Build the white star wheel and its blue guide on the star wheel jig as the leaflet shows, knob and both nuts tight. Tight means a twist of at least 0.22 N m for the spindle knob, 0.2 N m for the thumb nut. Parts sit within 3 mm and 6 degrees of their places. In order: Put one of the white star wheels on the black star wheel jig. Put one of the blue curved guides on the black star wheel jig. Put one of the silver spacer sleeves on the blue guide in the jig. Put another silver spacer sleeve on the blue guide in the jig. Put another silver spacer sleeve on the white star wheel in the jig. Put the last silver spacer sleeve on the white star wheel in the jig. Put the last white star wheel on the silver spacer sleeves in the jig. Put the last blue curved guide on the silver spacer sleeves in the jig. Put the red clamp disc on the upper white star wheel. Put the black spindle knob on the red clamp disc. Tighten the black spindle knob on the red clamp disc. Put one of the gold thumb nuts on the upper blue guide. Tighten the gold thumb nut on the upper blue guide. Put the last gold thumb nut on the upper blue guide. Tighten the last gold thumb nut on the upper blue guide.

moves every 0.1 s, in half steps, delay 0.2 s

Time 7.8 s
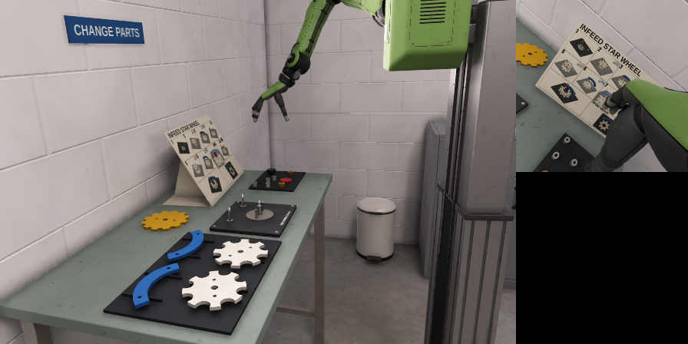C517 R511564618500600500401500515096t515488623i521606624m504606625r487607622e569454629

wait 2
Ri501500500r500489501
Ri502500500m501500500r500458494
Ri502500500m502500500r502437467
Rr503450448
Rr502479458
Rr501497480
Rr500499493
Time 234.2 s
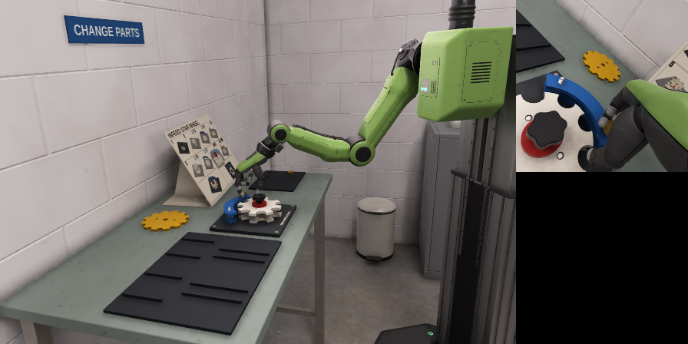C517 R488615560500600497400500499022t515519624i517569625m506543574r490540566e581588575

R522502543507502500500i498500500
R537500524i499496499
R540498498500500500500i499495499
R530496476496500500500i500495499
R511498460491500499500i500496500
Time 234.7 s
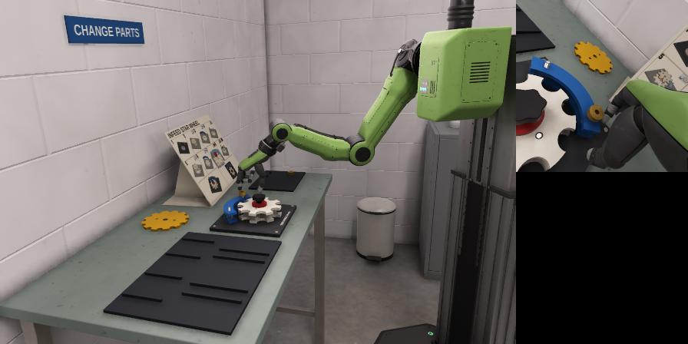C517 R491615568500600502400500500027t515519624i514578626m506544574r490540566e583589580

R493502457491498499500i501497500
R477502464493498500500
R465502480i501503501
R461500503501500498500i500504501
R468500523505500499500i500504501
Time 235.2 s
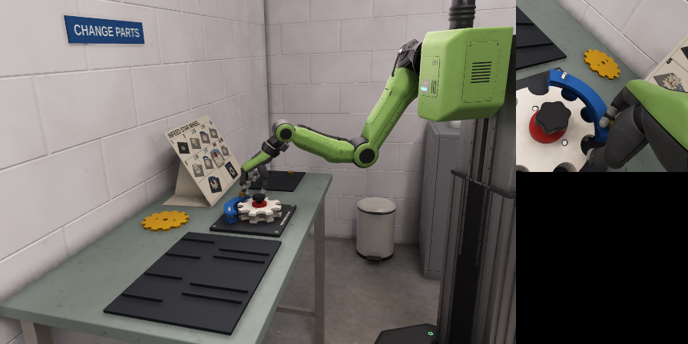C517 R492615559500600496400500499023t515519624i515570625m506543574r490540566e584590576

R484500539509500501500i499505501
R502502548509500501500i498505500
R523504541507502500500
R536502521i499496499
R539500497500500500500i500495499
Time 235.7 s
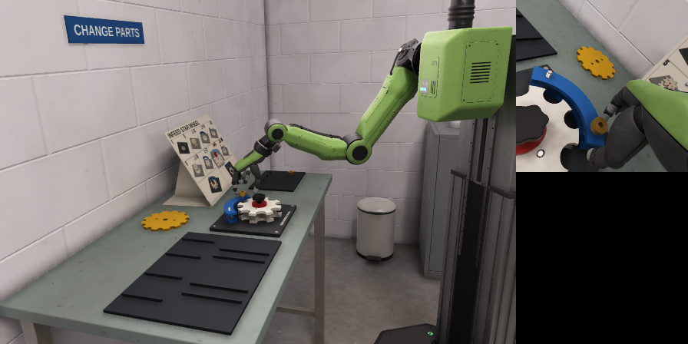C517 R487615566500600501400500499028t515519624i515580626m506544574r490540566e580587578

R528500475495500501500i500494500
R513502461493500500500
R496502456491498499500i501497500
R478500462494498499500i501501500
R465502477
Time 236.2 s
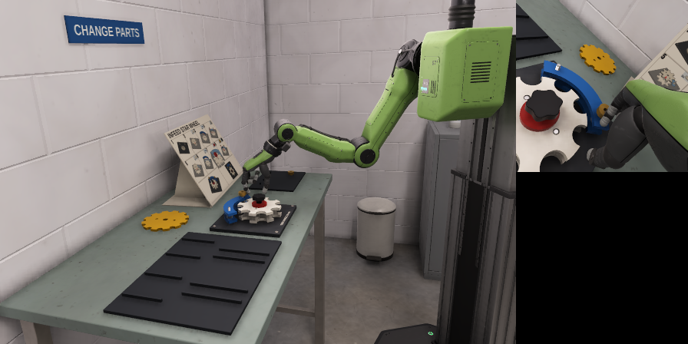C517 R494615563500600498400500500023t515519624i514571625m506543574r490540566e586591579

R462502501500500500500i500505501
R469500526504500500500i500505501
R484498539509500501500
R502500548510500499500i498505500
R522500538507500500500
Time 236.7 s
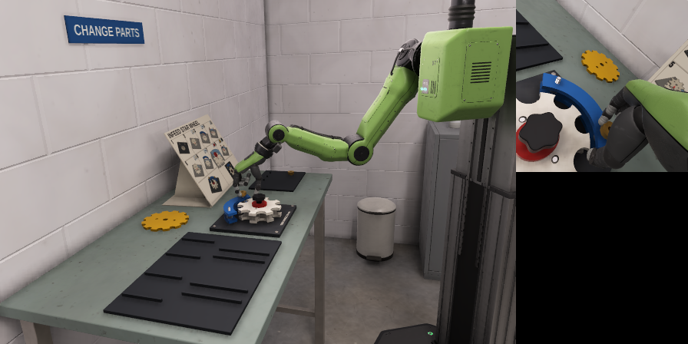C517 R486615561500600498400500499025t515519624i517575626m506544574r490540566e580587576

R536500521i498496499
R539500497500500500500i499495499
R530500476494500499500i500494500
R513500461491500499500i501495500
R494502455490500501500i501496500
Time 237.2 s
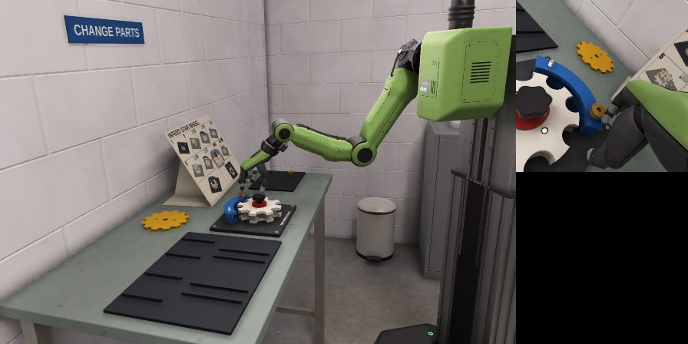C517 R493615567500600502400500499026t515519624i513577625m506544574r490540566e584590580

R475502463493500500500i501500500
R464504479
R462502501503500499500i500505501
R468500523507500500500i500505501
R484500539509500501500i499506501
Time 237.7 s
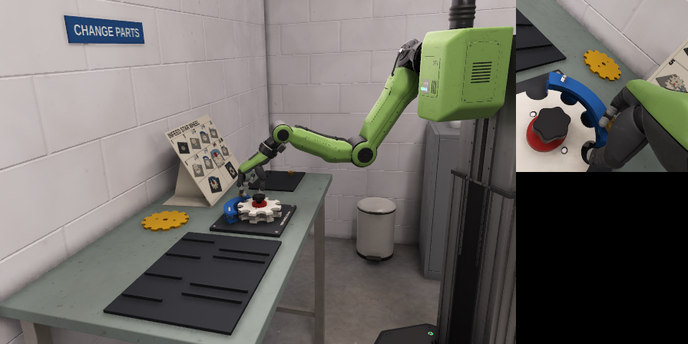C517 R489616559500600496400500500023t515519624i516570625m506543574r490540566e583589576

R504500549511500502500i498506500
R523502541507502500500
R537502524i499496500
R534500506i500494500
hold
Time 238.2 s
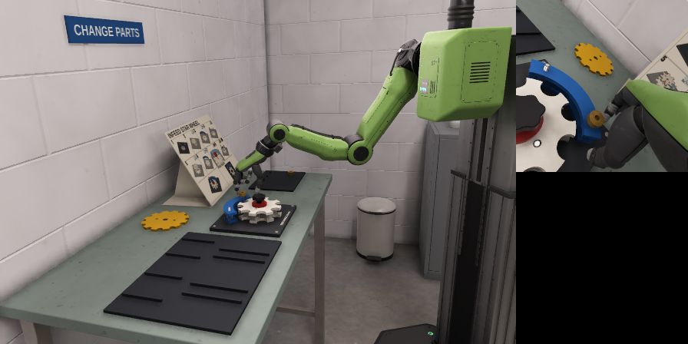C517 R490616568500600502400500500027t515519624i514579626m506544574r490540566e583589580

hold
R498502499
hold
R506500490498498499500
R514500476496498500500
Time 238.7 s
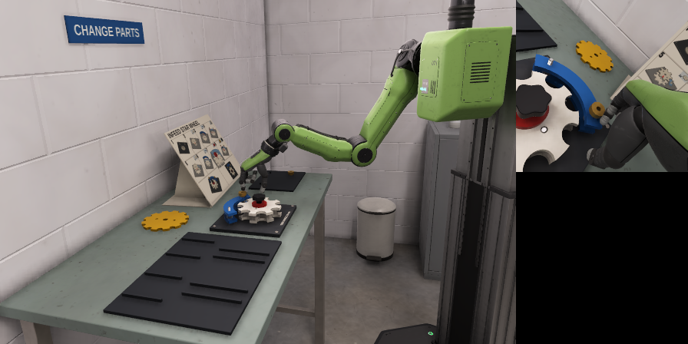C517 R492616568500600502400500500025t515519624i515574626m506544574r490540566e585590581

R510500462491500499500
R496502456490500501500
R478502462493500500500i501502500
R464502479i501504500
R461502503503500499500i500505500
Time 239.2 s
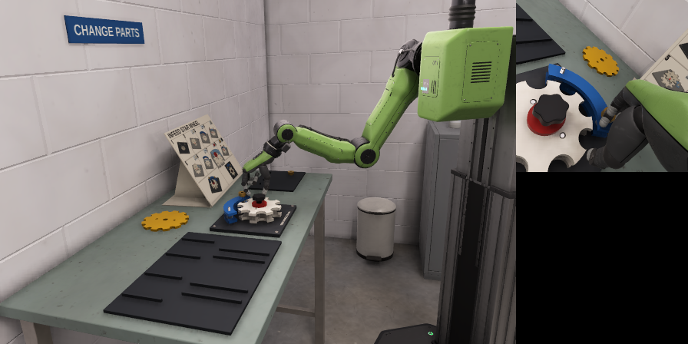C517 R493616561500600496400500500023t515519624i515570625m506543574r490540566e586591577

R472500525506500501500i500504500
R488498537509500501500
R504498544509500501500
R522500538507500500500i498497500
R535502523i498494500
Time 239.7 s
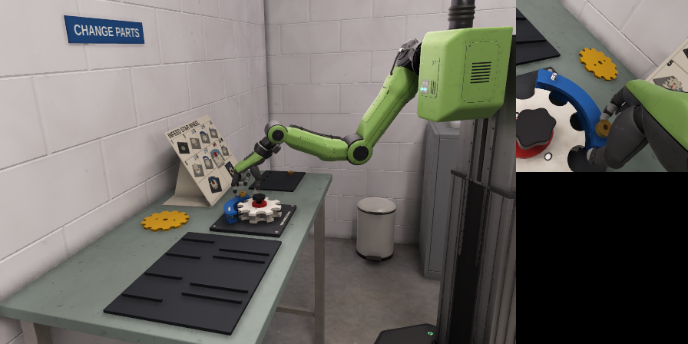C517 R486616563500600500400500499028t515519624i517580625m506544574r490540566e580587577

R535502507i499492500
Ri500493500
Ri501494500
R499500497
Ri501500500
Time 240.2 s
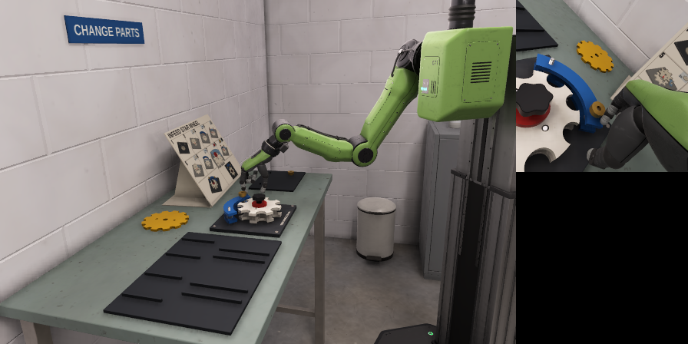C517 R492616568500600502400500499025t515519624i514574625m506543574r490540566e585590580

R502500497
R504500493497500501500
R504500489i500501500
R505502487i500502500
R505502484498500499500
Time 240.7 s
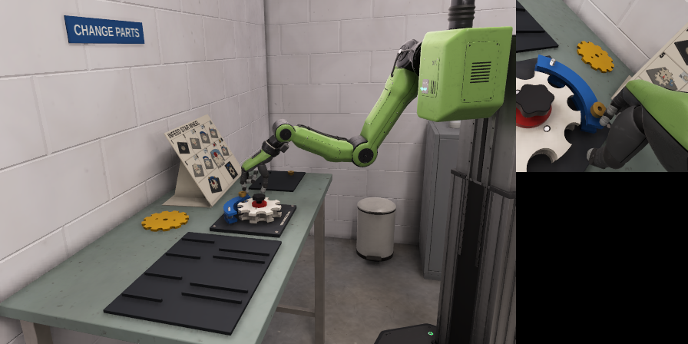C517 R493616567500600501400500500024t515519624i515573625m506543574r490540566e585590580

R503500483497500498500
R501500482
R498500483497498501500i501503500
R496502484i501504500
R493500484497500501500i501505501
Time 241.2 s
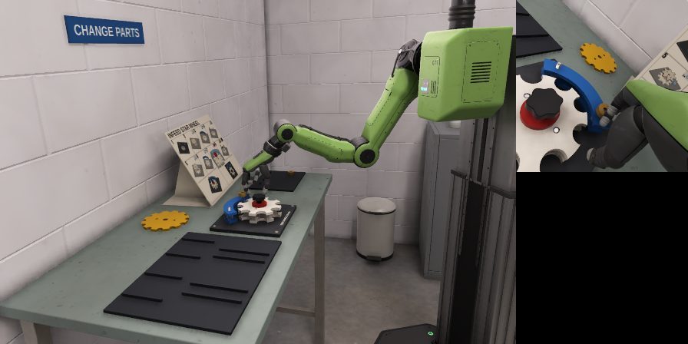C517 R494616564501600499400501500023t515519624i515572625m506543574r490540566e586591579

R492500486i501507501
R491502488498500499500
R490502490498500499500i500508501
R487502490i499509501
R486502492
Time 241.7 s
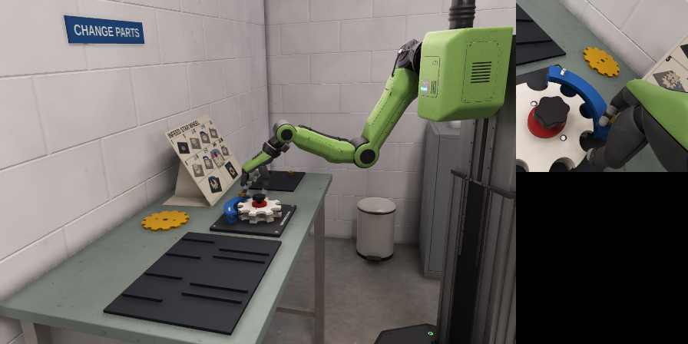C517 R493616561500600497400500500023t515519624i516571625m506544574r490540566e585590577

R486502496500500500500i498509501
R487500499i498508500
R486500501
R486500504
R487500506i498504500
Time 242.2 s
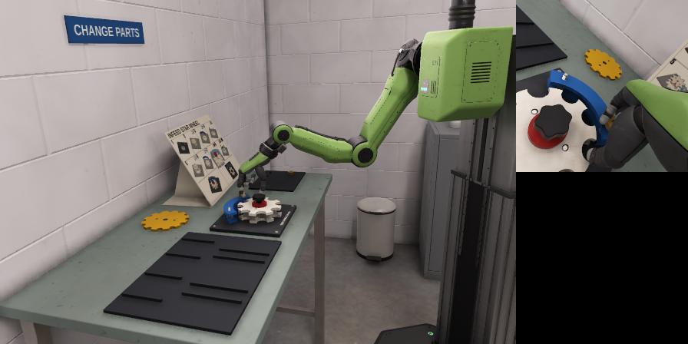C517 R490616559501600496400501499026t515519624i516576626m506544574r490540566e583589576

R488500509i498502500
R489500512502500501500i498501500
R490500513i499500500
R494500515502500501500i499498500
R495498516503500499500i499497500
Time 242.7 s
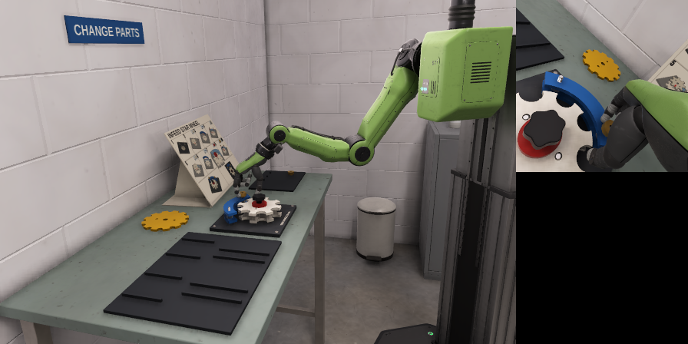C517 R487616560500600497400500499027t515519624i515579626m506544574r490540566e581588576

R497498517503500499500i499496499
R499500518503500499500i499495499
R502500517i500494499
R504498516502500501500i500493499
R506500517504500500500i500492499
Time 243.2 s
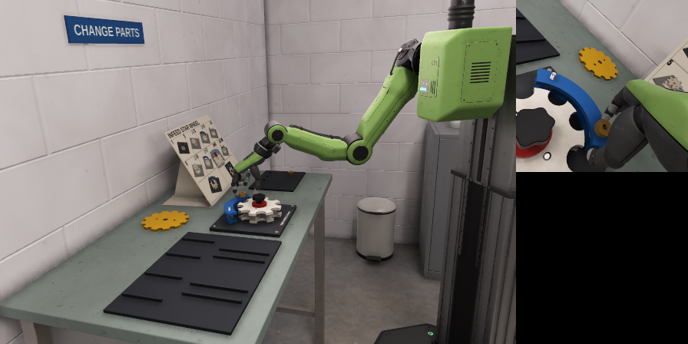C517 R486616563501600499400501499028t515519624i514580625m506544574r490540566e580587577

R509500517i501490499
R511500513i501490499
R512500511i501489499
R514500508i501488499
R515500506503500499500i501488499
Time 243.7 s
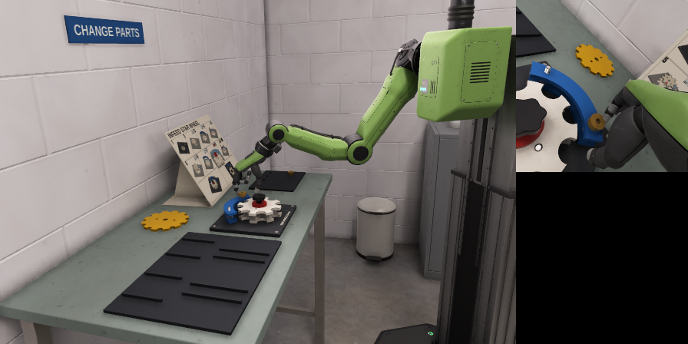C517 R487616566500600501400500499027t515519624i514579625m506544574r490540566e581588579

R515500502i502490499
R514500499500500500500
R514500496i502495500
R513500494
R511500493i500500501
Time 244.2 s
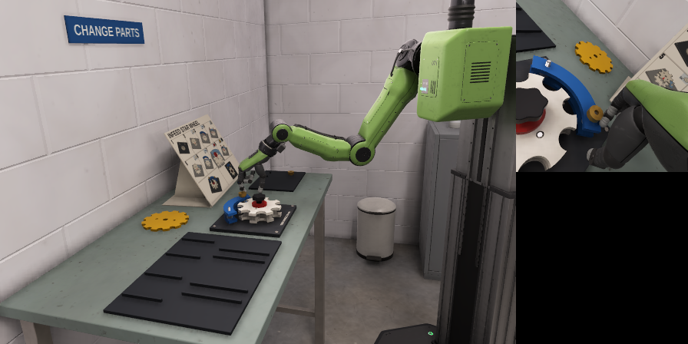C517 R491616568500600502400500500022t515519624i515568624m506543574r490540566e583589580

R509500492498500499500i500502501
R509500489i500504500
R506500490497500501500i500504500
R504500489497500501500i499505500
R503500488i499505500
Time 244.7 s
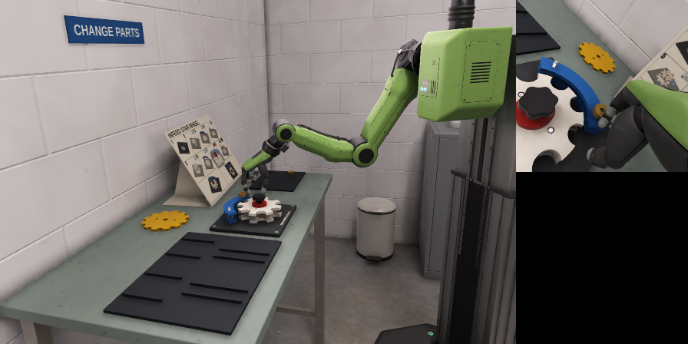C517 R493616566500600501400500499022t515519624i516569625m506544574r490540566e585590580

R501500487498500499500i499505500
R498502487498500499500i500506501
R495502488497500501500i500506501
R495502485497500501500
R492502486i500507501
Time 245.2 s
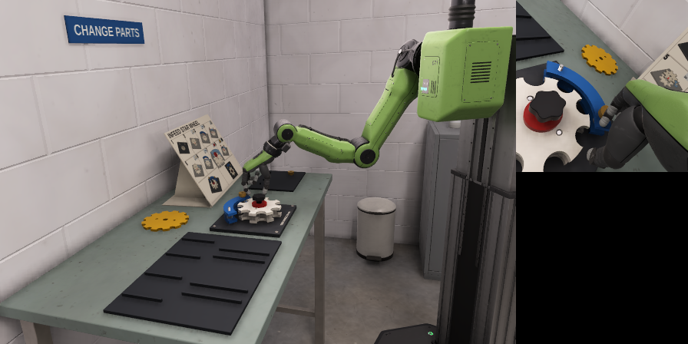C517 R494616563500600498400500500023t515519624i515571625m506544574r490540566e586591578

R488502484498500499500i500508501
R487502486498500499500i500509501
R486502492i499509500
R486500496
R483500497
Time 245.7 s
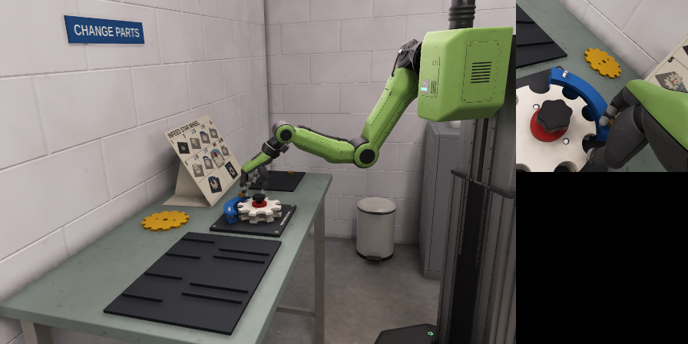C517 R492616560501600496400501499024t515519624i516572625m506544574r490540566e584590576

R482500499i498510501
R485502503
R487502506
R488500509i499503500
R491500511i499501499
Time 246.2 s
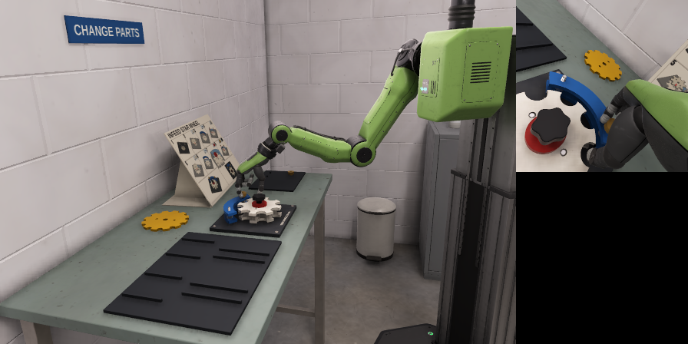C517 R489616559501600496400501499027t515519624i515579626m506544574r490540566e582588575

R494500510502500501500i500498499
R496500511503500499500i500496499
R496500514503500499500i499496500
R497500517503500499500i499495500
R498500520i499495500
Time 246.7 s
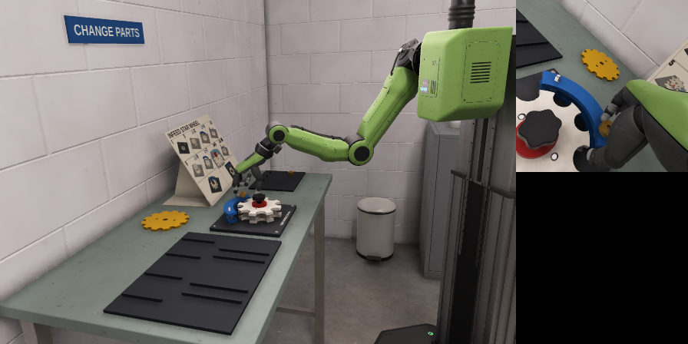C517 R487616561501600498400501499027t515519624i516579625m506544574r490540566e581588576

R501500522503502499500i498494500
R504500521504502500500
R507500520i498491499
R506500513i500491499
Ri501490499
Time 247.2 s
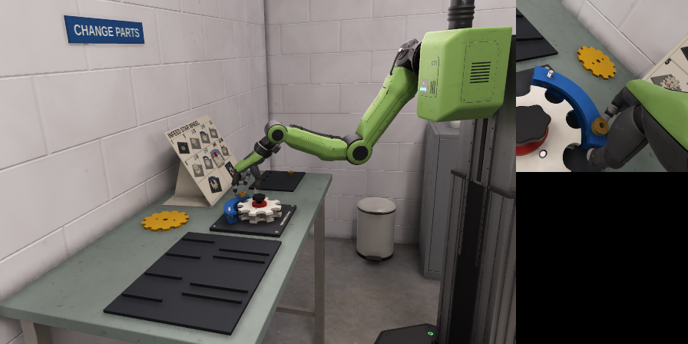C517 R486616564500600500400500499028t515519624i514580626m506544574r490540566e580587578

R503500499i501490499
Ri502490499
R504500498i502490499
R507500500i502490499
R511500502503498499500i502490498
